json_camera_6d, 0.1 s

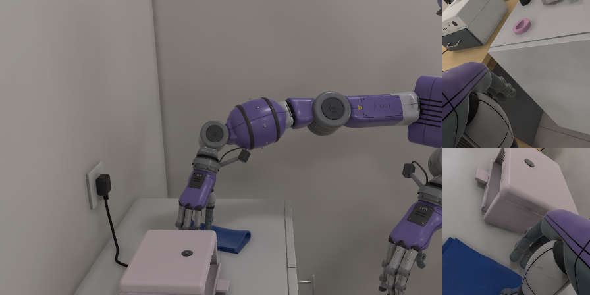R -43 194 1111, 5 94 33, -44 32 -84, 36, tips 15 21 124, 21 72 125, 4 72 125, -12 73 122. L 337 233 889, 4 95 31, 77 -22 59, 96, tips 15 12 123, 21 -106 124, 4 -106 125, -13 -107 122. Camera 1354, -4 -95 -30
{"right": {"position": [-0.043, 0.194, 1.111], "rotation": [0.896, 0.108, -0.430, -0.441, 0.316, -0.840], "gripper": 0.036, "thumb": [0.015, 0.021, 0.124], "index": [0.021, 0.072, 0.125], "middle": [0.004, 0.072, 0.125], "ring": [-0.012, 0.073, 0.122]}, "left": {"position": [0.337, 0.233, 0.889], "rotation": [-0.631, -0.213, 0.746, 0.775, -0.223, 0.592], "gripper": 0.096, "thumb": [0.015, 0.012, 0.123], "index": [0.021, -0.106, 0.124], "middle": [0.004, -0.106, 0.125], "ring": [-0.013, -0.107, 0.122]}}

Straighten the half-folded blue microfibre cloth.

{"right": {"position": [-0.044, 0.200, 1.114], "rotation": [0.887, 0.110, -0.449, -0.459, 0.334, -0.823], "gripper": 0.036, "thumb": [0.015, 0.021, 0.124], "index": [0.021, 0.072, 0.125], "middle": [0.004, 0.072, 0.125], "ring": [-0.012, 0.073, 0.122]}, "left": {"position": [0.337, 0.233, 0.889], "rotation": [-0.631, -0.213, 0.746, 0.775, -0.223, 0.592], "gripper": 0.096, "thumb": [0.015, 0.012, 0.123], "index": [0.021, -0.106, 0.124], "middle": [0.004, -0.106, 0.125], "ring": [-0.013, -0.107, 0.122]}}
